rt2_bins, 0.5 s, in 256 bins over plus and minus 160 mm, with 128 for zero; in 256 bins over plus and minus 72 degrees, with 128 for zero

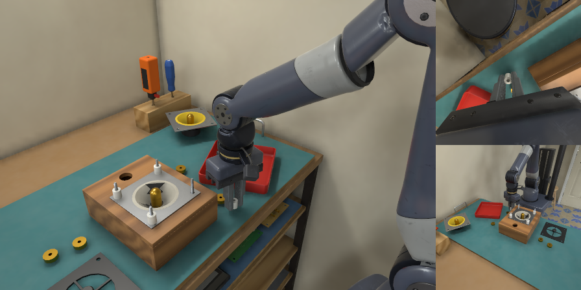R 428 38 38, -1 0 -100, 16 99 0, 15. Camera 67 421 511, 62 -58 -53, -68 -73 0

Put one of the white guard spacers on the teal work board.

0 128 128 119 128 128 128 186
